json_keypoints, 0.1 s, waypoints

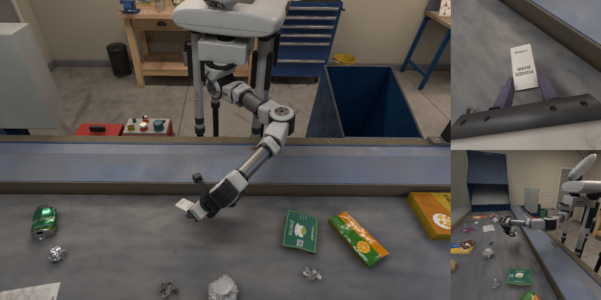R 755 52 954, -21 -53 -82, -93 37 0, 44. Base. Camera 1294 300 1756, -72 -19 -67, -26 96 1
{"arm": {"points": [780.8, 114.7, 1053.3, 784.9, 39.6, 954.5, 726.0, 63.5, 954.4]}, "base": [0.0, 0.0, 0.000]}

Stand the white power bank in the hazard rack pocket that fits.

{"arm": {"points": [765.9, 85.8, 1080.9, 749.5, 24.1, 975.8, 708.1, 58.5, 975.8]}, "base": [-0.2, 0.0, 0.000]}
